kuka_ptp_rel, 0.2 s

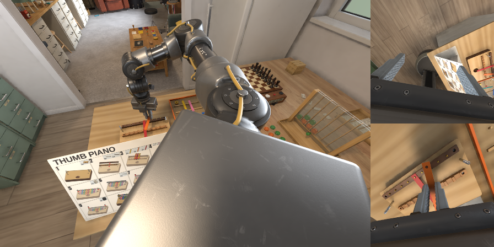R joints 91 60 -108 104 -73 -4 25, 457 -439 900, 0 0 -100, -95 -32 1, 13. L joints 128 -11 -144 43 -83 68 129, 624 108 1249, 0 0 -100, 0 -100 0, 110. Torso joints 778. Head -66 52. Camera 81 -69 1467, 25 -56 -79, -91 -41 0

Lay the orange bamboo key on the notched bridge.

R: PTP_REL {A1 0.28, A2 -3.58, A3 -0.20, A4 -1.20, A5 -0.05, A6 0.48, A7 -5.35}
R: GRIP(0.0)
L: PTP_REL {A1 0.05, A2 -0.03, A3 -0.07, A4 0.00, A5 0.02, A6 0.09, A7 -0.01}
